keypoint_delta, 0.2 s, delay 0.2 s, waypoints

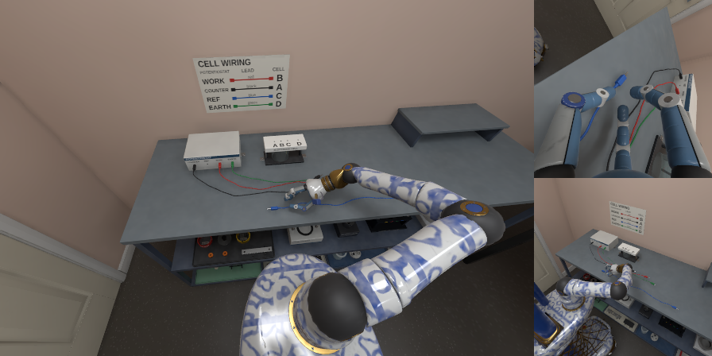R 94 669 440, -81 58 -7, -38 -42 82, 26, tips 0 -21 146, 18 10 147, -18 11 147. Base. Camera 727, 0 77 64, 100 0 0

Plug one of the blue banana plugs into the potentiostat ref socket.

R501508499498498503501502496t500500500i499500499m500500500 B500500500
